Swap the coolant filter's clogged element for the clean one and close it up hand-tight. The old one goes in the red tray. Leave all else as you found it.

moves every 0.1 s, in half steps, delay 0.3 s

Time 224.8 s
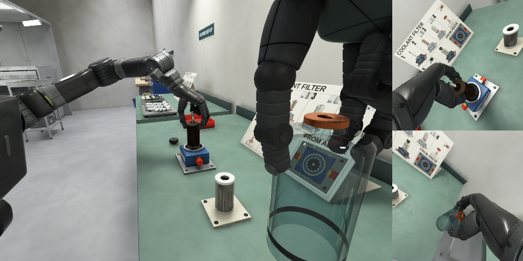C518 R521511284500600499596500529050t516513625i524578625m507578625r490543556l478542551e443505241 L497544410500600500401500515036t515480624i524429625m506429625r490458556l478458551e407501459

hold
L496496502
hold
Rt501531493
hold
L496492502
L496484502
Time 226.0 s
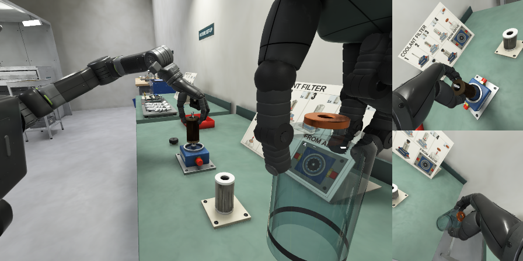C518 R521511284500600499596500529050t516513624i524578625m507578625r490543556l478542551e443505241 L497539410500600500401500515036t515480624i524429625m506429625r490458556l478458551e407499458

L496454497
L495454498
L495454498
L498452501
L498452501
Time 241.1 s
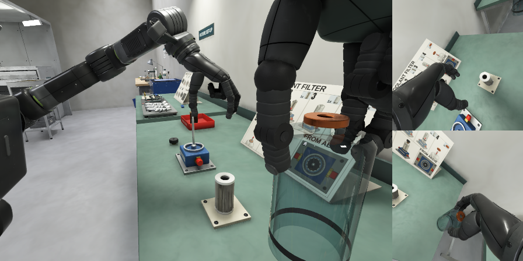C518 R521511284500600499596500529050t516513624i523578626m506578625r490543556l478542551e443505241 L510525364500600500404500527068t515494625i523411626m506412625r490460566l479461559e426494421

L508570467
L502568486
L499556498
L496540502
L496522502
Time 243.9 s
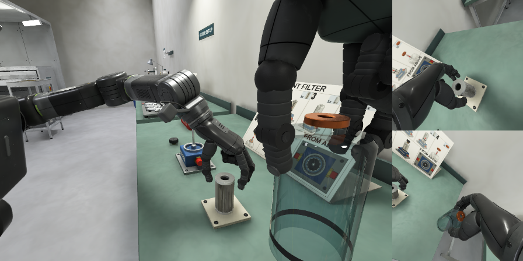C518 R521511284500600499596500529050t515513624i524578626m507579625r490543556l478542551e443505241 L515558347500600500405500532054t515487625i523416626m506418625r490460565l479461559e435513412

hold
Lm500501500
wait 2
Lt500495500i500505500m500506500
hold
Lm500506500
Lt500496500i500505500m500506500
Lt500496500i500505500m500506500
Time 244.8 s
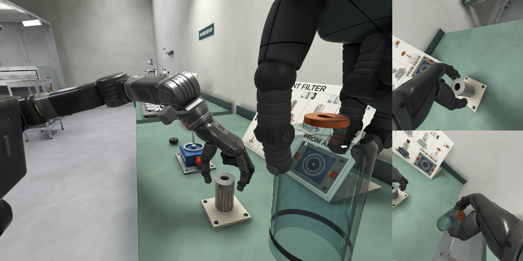C518 R521511284500600499596500529050t515513624i524578626m507579625r490543556l478542551e443505241 L515559347500600500405500532056t515489624i523418626m506418626r490460566l479461559e435513411

Lt500496500i500506500m500506500
Lt500496500i500506500m500506500
Lt500499500i500506500m500501499
Lt500501500i500503500
Rt504530493 Lt501490498i500504499m500506498r500500499l500500499
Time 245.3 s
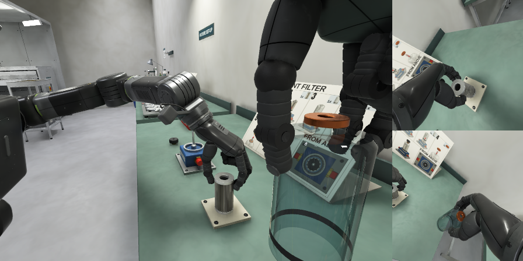C518 R521511284500600499596500529050t515513624i524578626m507579625r490543556l478542551e443505241 L515559347500600500405500532041t515483625i523426626m506428626r490460566l479461559e435513411

Lt501479496i499508498m500511497r500500497l500500497
Ll501500497
Lt501480496i499509498r500500497
Li499510498m500510497r500500497l501499498
Lm499511497l501499498
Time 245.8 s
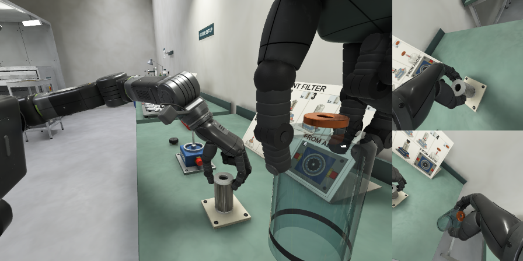C518 R521511284500600499596500529050t516513624i524578626m507578625r490543556l478542551e443505241 L515559347500600500405500532037t515482624i524429626m506430625r490460565l478461558e435513411

Rt501530493m499485496 Lt502480496r500500497l500500498
Lt502479495r500500497l500500498
Lt502478495i499510497m500511496l500500498
Li499511497r500499497l500499498
Lt502478495l500499498
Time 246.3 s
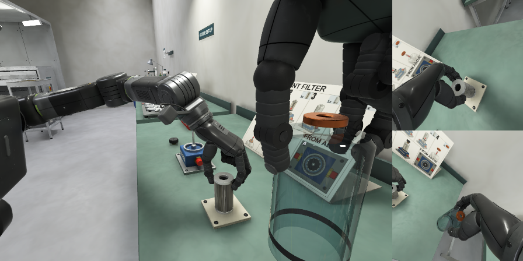C518 R521511284500600499596500529050t517513624i524578626m506578625r490543556l478542551e443505241 L515559347500600500405500532036t515481624i524430626m506430625r490460560l479460554e435513412

Rt500530493i498484497
Lt502477494m500512496r499499499l500499499
Lt502476494
Lt502475494i498512497r500499499
L496496502r500498499
L496494502t502474494m499513496
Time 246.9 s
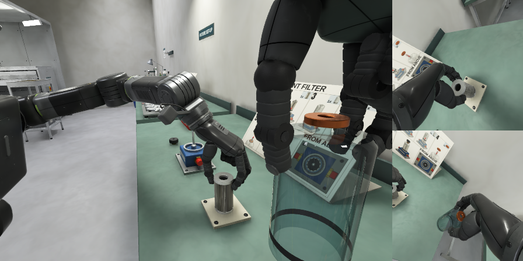C518 R521511284500600499596500529050t516513624i524578626m506578625r490543556l478542551e443505241 L515559347500600500405500532036t515481624i524430625m506431625r490459557l478458551e435513412

L496492502t502474493
L498490501t502473493i499513497m500513495
L498488501
L496488502
L496486502
L497486504
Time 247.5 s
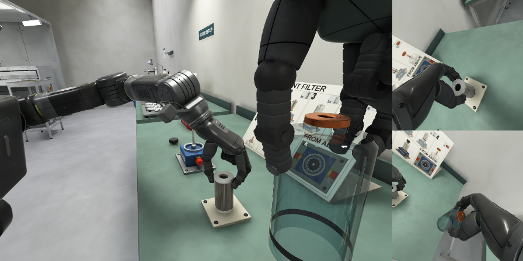C518 R521511284500600499596500529050t515513624i524578626m506578625r490543556l478542551e443505241 L515558347500600500405500532036t515481624i524430625m506431625r490457556l478458551e435513411

L496484502
L496484502
L498484501
L498486501
L496490502
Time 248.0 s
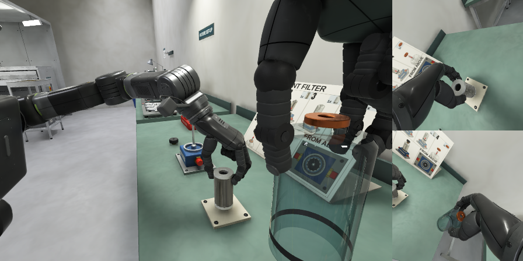C518 R521511284500600499596500529050t515513624i524578626m506578625r490543556l478542551e443505241 L514555347500600500405500532036t515481624i524430625m507431625r490457556l478458551e435512411

Rt500530493i498485497m501485496
L496496502
hold
hold
L496488502
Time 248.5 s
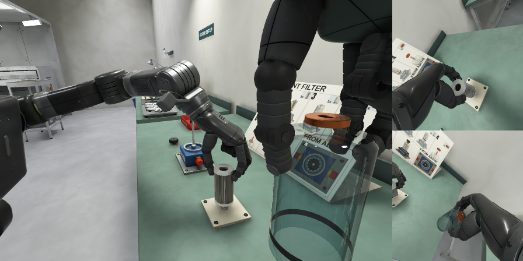C518 R521511284500600499596500529050t515513624i524578626m506578625r490543556l478542551e443505241 L515553347500600500405500532036t515481624i524430625m507431625r490457556l478458551e434511411

L495476503
L496462502
L496454502
Rt503530494 L496442500
L494434501
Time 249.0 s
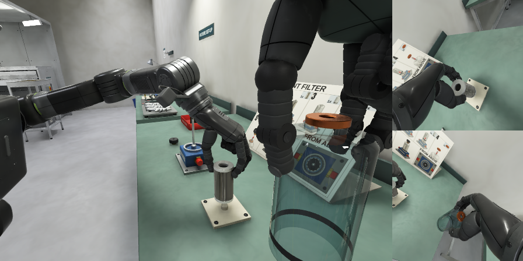C518 R521511284500600499596500529050t513513624i524578626m507579625r490543556l478542551e443505241 L514550347500600500405500532036t515481624i524430625m507431625r490457556l478458551e434510411

L494428501
L495428503e490466476
L495432509
Rt504531493 L496438515
L493446526
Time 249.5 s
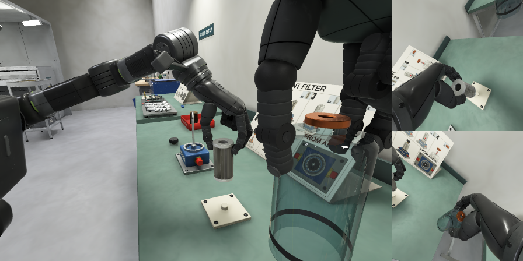C518 R521511284500600499596500529050t514513624i524577626m507578625r490543556l478542551e443505241 L514536347500600500405500532036t515481624i524430625m507431625r490457556l478458551e433504408

L488448535499498498500
L484452544499494498500
L482456549500494500500
L482462554
L481464556500496500500e485478537
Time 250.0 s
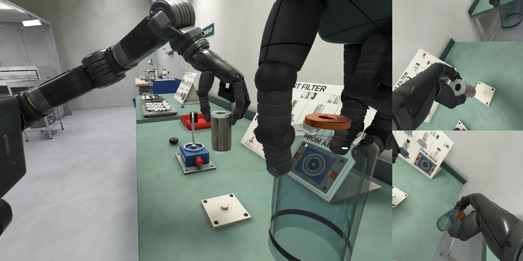C518 R522511284500600499596501529050t515513624i524578626m507578625r490543556l478542551e443505241 L513522352501600500405501531036t515481624i524430625m507431625r490457556l478458551e430497407

L481466556500494500500
L480464554
L480466554500496500500
L481470556500496500500
L483474560500494500500
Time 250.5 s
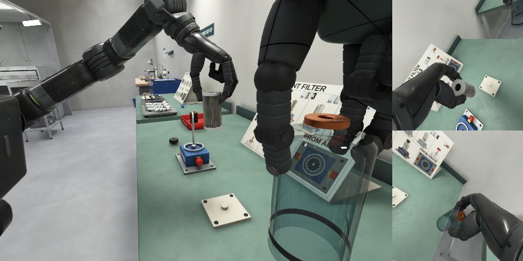C518 R521511284500600499596500529050t515513624i524578626m507578625r490543556l478542551e443505241 L509513366501600500403501526036t515481624i524430625m507431625r490457556l478458551e426492417

L482478563
L481486565501496502500
L479490566500496500500
L476494565500494500500t503473493i498513497m499514495e477502549
L476496565500494500500e475500548
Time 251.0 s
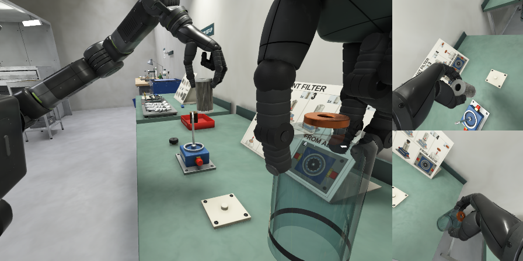C518 R521511284500600499596500529050t515513624i524578626m507578625r490543556l478542551e443505241 L505507380501600500403501523036t515481624i524430625m507431625r490457556l478458551e422490427

L476496565e477500543
L478496564498496501500
L479498566498494501500
L479496566500494500500
L481504556
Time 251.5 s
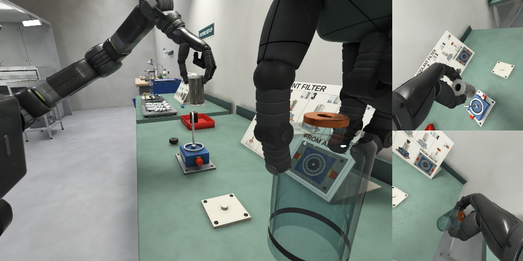C518 R521511284500600499596500529050t515513624i524578626m507578625r490543556l478542551e443505241 L500506396500600500402500519036t516481624i524430626m506431625r490457556l478458551e417490440

L485510541
L491518522
L495518507
L497512499
L497504499500498500500
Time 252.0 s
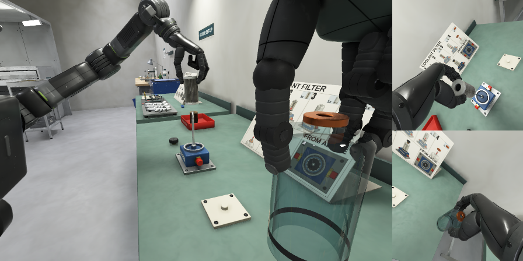C518 R521511284500600499596500529050t515513624i524578626m507578625r490543556l478542551e443506241 L496507409500600500401500516036t516481624i524430626m506431625r490457556l478458551e411493449

hold
L496498502
hold
hold
L496500502
L496506502
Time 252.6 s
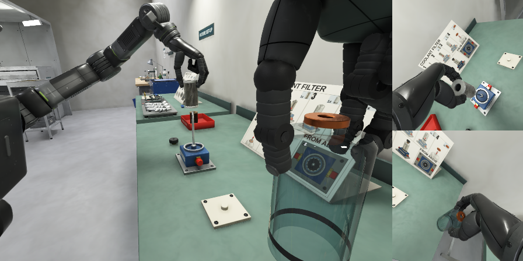C518 R521511284500600499596500529050t515513624i524578626m507578625r490543556l478542551e443506241 L496510409500600500401500515036t516481624i524430626m506431625r490457556l478458551e411494451

L497510504
L499510503
L499508503
L497510504
L497510504t501473493e496500504
L496512502
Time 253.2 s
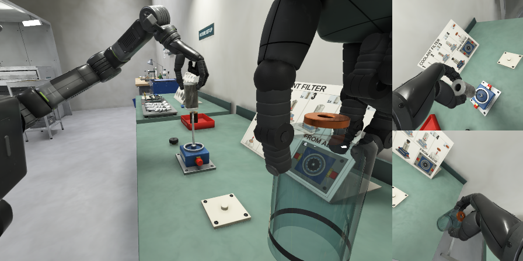C518 R521511284500600499596500529050t515513624i524578626m507578625r490543556l478542551e443506241 L497512410500600500401500515036t516481624i524430626m506431625r490457556l478458551e411496452

L496510502
L496514502
L496510502
L496508502
hold
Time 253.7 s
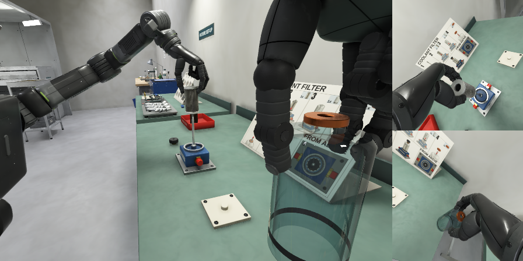C518 R521511284500600499596500529050t515513624i524578626m507578625r490543556l478542551e443505241 L497515410500600500401500515036t516481624i524430626m506431625r490457556l478458551e410496453

hold
hold
L498502501
L496506502
L496514502
L496520502
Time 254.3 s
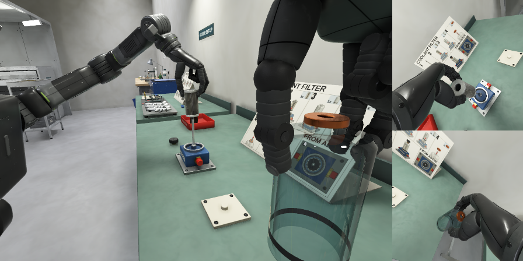C518 R521511284500600499596500529050t515513624i524578626m507578625r490543556l478542551e443505241 L497517410500600500401500515036t516481624i524430626m506431625r490457556l478458551e410497454

L496526502
L496528502
L498530501
L499532503
L499530503
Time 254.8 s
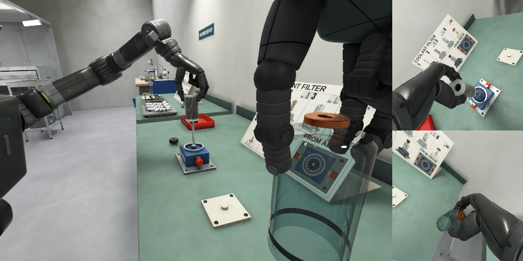C518 R521511284500600499596500529050t515513624i524578626m507578625r490543556l478542551e443505241 L497522410500600500401500515036t516481624i524430626m506431625r490457556l478458551e410499455

L497532504
L496532502
L496530500
L496530497e496508506
L495530498
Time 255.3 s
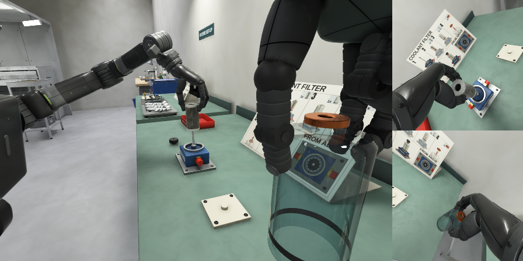C518 R521511284500600499596500529050t515513624i524578626m507578625r490543556l478542551e443505241 L497530410500600500401500515036t516481624i524430626m506431625r490457556l478458551e410504458

L496524500
L496522502
L498516501
L496512502
hold
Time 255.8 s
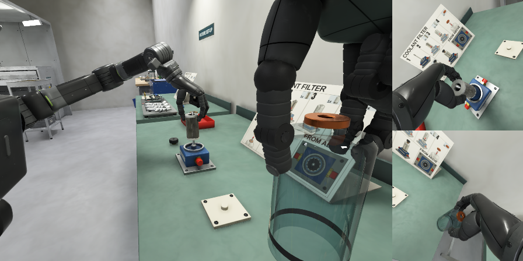C518 R521511284500600499596500529050t515513624i524578626m507578625r490543556l478542551e443505241 L496538410500600500401500515036t516481624i524430626m506431625r490457556l478458551e409506459

hold
hold
L498498501
L498502501
L498506501
L496510502
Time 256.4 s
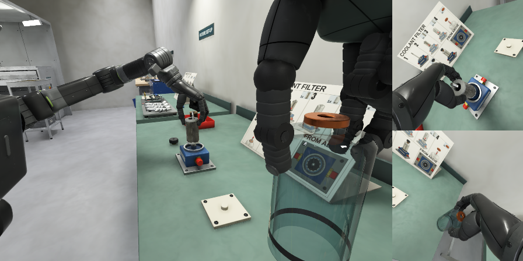C518 R521511284500600499596500529050t515513624i524578626m507578625r490543556l478542551e443505241 L496541410500600500401500515036t516481624i524430626m506431625r490457556l478458551e409508460

L498508501
L498508501
L500506500
L498506501
L498504501
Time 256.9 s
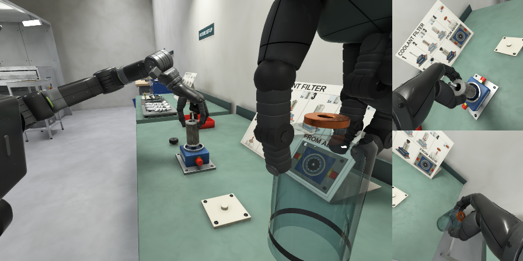C518 R521511284500600499596500529050t515513624i524578626m507578625r490543556l478542551e443505241 L497543410500600500401500515036t516481624i524430626m506431625r490457556l478458551e409509460

L496504502t500473493m500514494
L497506504
L497506504
L496504502
L496502502
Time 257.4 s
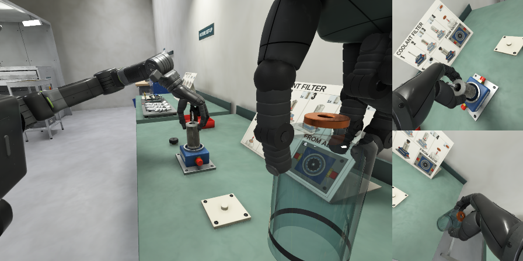C518 R521511284500600499596500529050t515513624i524578626m507578625r490543556l478542551e443505241 L497545410500600500401500515036t515481624i524430626m507431625r490457556l478458551e409510460

L498502501
L498502501
L498502501t503473493
L496502502
L496504502
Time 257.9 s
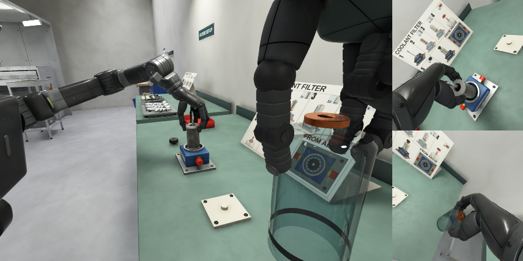C518 R521511284500600499596500529050t515513624i524578626m507578625r490543556l478542551e443505241 L497547410500600500401500515036t514481624i524430626m507431625r490457556l478458551e409511461

L496506502
L496508502
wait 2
L496506502t502486498i499506499m499507498
L496502502t500501500i500501500m500501500
L496498502i500499500m500499500
L496494502
L496480500t500499500i500499500
L496466497t500500499m500499500
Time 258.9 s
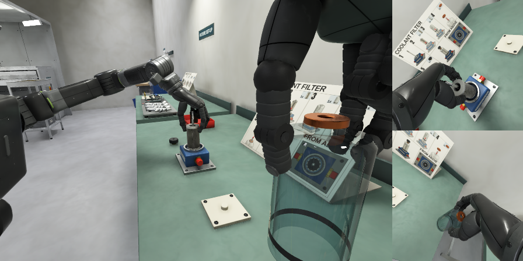C518 R521511284500600499596500529050t515513624i524578626m507578625r490543556l478542551e443505241 L497547410500600500401500515037t514482624i524429626m507430625r490457556l478458551e409511461

L497454499t500506500i500492500m500492500r500501502l500501501
Rt504531493m499485496 L498450501t501512500i499487500m500485500r500502504l501502503e503472487
L497448504t501514500i499484500m500484500r500503505l501502506
L497446504t501508500r500501506
L497450504t500502500
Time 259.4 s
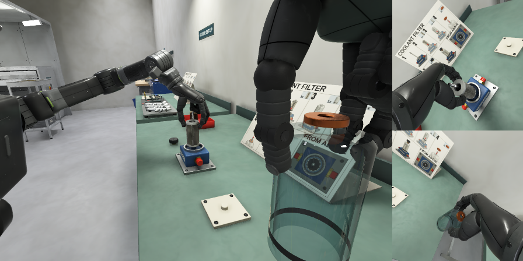C518 R521511284500600499596500529050t515513624i524578626m507578625r490543556l478542551e443505241 L497542410500600500401500515042t514484624i524427626m507427625r490457556l478458551e410509460

L497452504i500499499m499499500r500499503l500500502
L498460501r500500502l500500502
Rt501531493 L497470499r500500502
L498484501
Lr500501501
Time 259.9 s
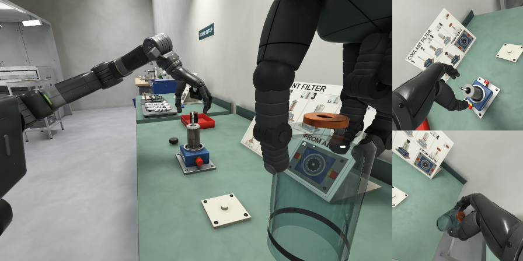C518 R521511284500600499596500529050t517513624i524578626m505578625r490543556l478542551e443505241 L497530410500600500401500515070t515496624i523411626m507411625r490459563l479460557e410503458

Lr500501501l500501501
Rt500531493 L496498502
hold
R496496504 L496496504
R495494513 L492492511
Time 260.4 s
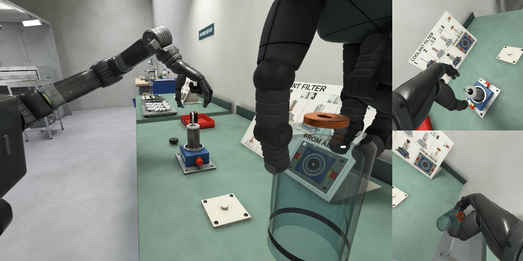C518 R521511284500600499596500529050t517513624i524578626m505578625r490543556l478542551e443505241 L497526410500600500401500515069t515495624i523411625m506411625r490460566l478461559e410502456

R493494526500498500500 L486486522
R490492538500496500500 L479482535
R485492547500494500500 L476482546
R485490554500494500500 L470484553
R485492559500494500500 L469488555e463500529
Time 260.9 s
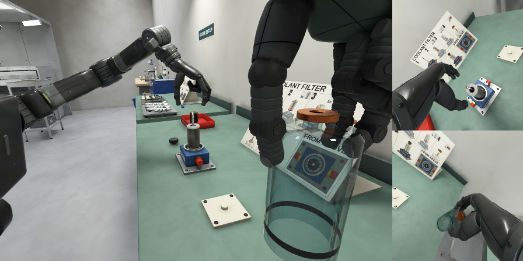C518 R521511287500600499595500530050t515513624i524578626m505578625r490543556l478542551e444505242 L495524413500600500401500515069t515495624i523411625m506411625r490460566l478461560e409501458

R485492561500494500500 L468492558
R486494558500494500500 L468498558
R487490560500494500500e512484525 L467500559
R485492561500494500500e513482527 L466502562
R484492562500494500500e513486527 L466502562
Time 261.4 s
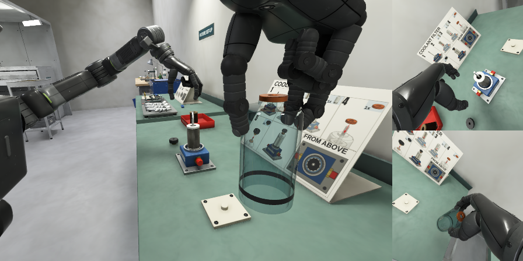C518 R518509301500600499594501535050t515513624i524578626m505578625r490543556l478542551e447503246 L489522426500600500401500515069t515495624i523411625m506411625r490460566l478461560e401502465

R485494559500492500500t500530493e513488527 L467504559
R485496559502492499500 L470504557
R485494559502494499500 L470504557
R484494557500494500500 L468504558
R485494556500494500500 L468502556
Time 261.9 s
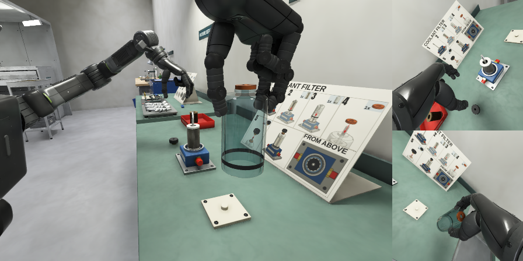C518 R515508316499600499591501540050t515513624i524578626m505578625r490543556l478542551e450500252 L481523441500600500401500515069t515495624i523411625m506411625r490460566l478461560e391505472

R486492558500494500500 L472500552
R488492557500494500500 L478498542
R486490558500494500500 L486498529
R486490558500494500500e511486539 L490498516
R486490558502494499500e508482538 L494498505
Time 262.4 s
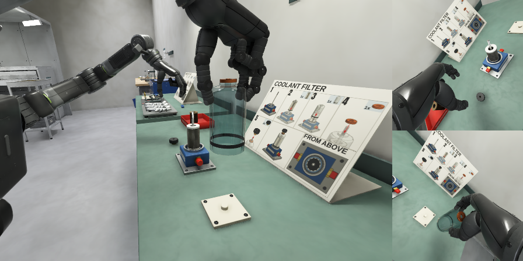C518 R512507331500600499589501545050t514513624i524577626m505578625r490543556l478542551e453498260 L474524455500600500401500515069t515495624i523411625m506411625r490460566l478461560e382509477

R485492556502494499500
R485494554500494500500t503530493
R485494554500494500500
R487494555500494500500
R487496555502492499500
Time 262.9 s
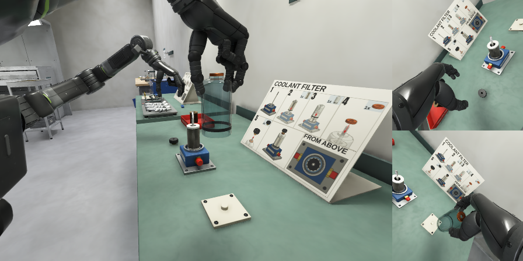C518 R509506345500600499587501550050t514513624i524577626m505578625r490543556l478542551e456494269 L473524458500600500401500515069t515495624i523411625m506411625r490460566l478461560e380510478

R485496556502492499500
R485496556500494500500e502488546
R485494556500494500500
R488494557500494500500
R486492558502492499500
